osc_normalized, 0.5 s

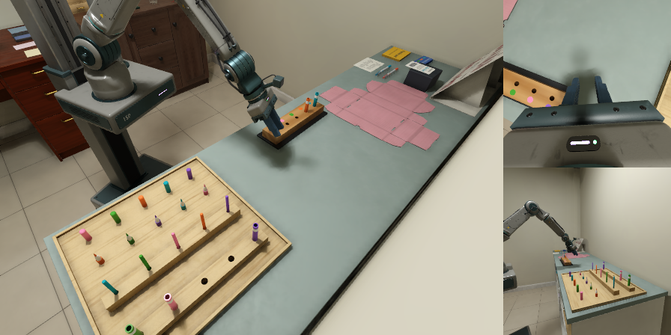R 725 54 132, 57 8 -82, 14 -99 0, 28. Camera 942 -566 657, -30 61 -73, 89 46 2

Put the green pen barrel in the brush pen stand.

[-0.016, -0.782, 0.012, 0.008, -0.057, -0.337, 0.48]
